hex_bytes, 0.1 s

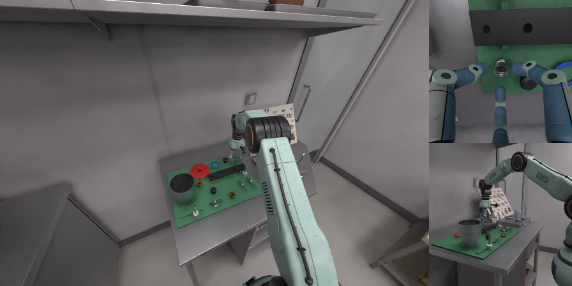R 129 605 660, 0 100 0, -99 0 15, 38, tips 0 -27 146, 23 13 146, -23 13 146. Base. Camera 665, 0 60 80, 100 0 0

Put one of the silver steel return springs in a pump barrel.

800800824800800800BBD800800800800800800800800800800800800
